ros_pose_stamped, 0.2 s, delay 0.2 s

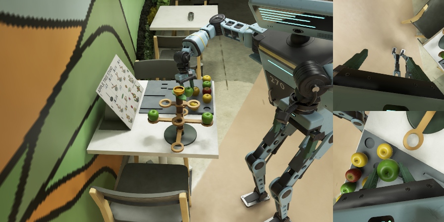R 367 -452 848, -6 25 -97, 98 20 -1, 54. L 435 349 1176, 0 0 -100, 0 -100 0, 110. Base. Camera 963 743 1749, -28 -74 -61, -92 39 -5
right_pose: {position: {x: 0.3667, y: -0.4523, z: 0.8475}, orientation: {x: -0.627, y: -0.768, z: -0.078, w: 0.104}}
right_gripper: {position: 0.0544}
left_pose: {position: {x: 0.4351, y: 0.3494, z: 1.1765}, orientation: {x: -1.000, y: -0.001, z: 0.000, w: 0.000}}
left_gripper: {position: 0.1100}
base: {forward: 0.0000, left: 0.0000, turn_left: 0.000}

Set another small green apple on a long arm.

right_pose: {position: {x: 0.4095, y: -0.3964, z: 0.8377}, orientation: {x: -0.634, y: -0.762, z: -0.082, w: 0.101}}
right_gripper: {position: 0.0444}
left_pose: {position: {x: 0.4351, y: 0.3496, z: 1.1764}, orientation: {x: -1.000, y: -0.001, z: 0.000, w: 0.000}}
